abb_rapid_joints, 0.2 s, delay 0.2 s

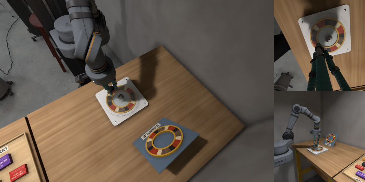R joints -40 62 16 113 -12 65 -161, 461 10 95, -4 10 -99, 89 47 1, 29. Torso joints 722. Base. Camera 786 -79 681, -37 28 -89, 57 82 2
MoveAbsJ [-39.6,62.0,15.5,113.1,-12.3,65.3,-161.2], vmax, fine, tool0;
g_MoveTo 28.7;
Set_torso [721.9];
Set_base [0.0,0.0,0.0];

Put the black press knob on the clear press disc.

MoveAbsJ [-31.0,47.9,19.2,108.4,-9.2,66.8,-172.8], vmax, fine, tool0;
g_MoveTo 19.2;
Set_base [0.1,0.1,0.0];
